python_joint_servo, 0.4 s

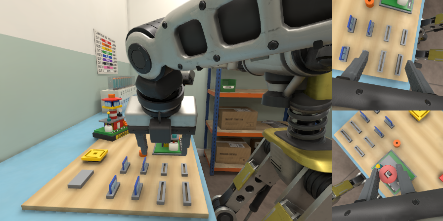R joints 93 39 -86 125 -98 66 28, 381 -18 184, 24 44 -87, 88 -48 0, 33. L joints 100 74 -107 116 -66 63 -55, 379 230 123, 1 -50 -87, -100 -3 0, 72. Torso joints 379. Base. Camera 349 543 274, 8 -97 -22, -100 -8 0
right.servo_j([1.624, 0.683, -1.508, 2.187, -1.714, 1.153, 0.482])
right.gripper.move(0.033)
left.servo_j([1.749, 1.300, -1.874, 2.016, -1.157, 1.104, -0.963])
left.gripper.move(0.072)
torso.move(0.379)
base.move(0.000, 0.000, 0.000)

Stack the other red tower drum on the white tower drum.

right.servo_j([1.597, 0.684, -1.528, 2.193, -1.756, 1.137, 0.490])
right.gripper.move(0.023)
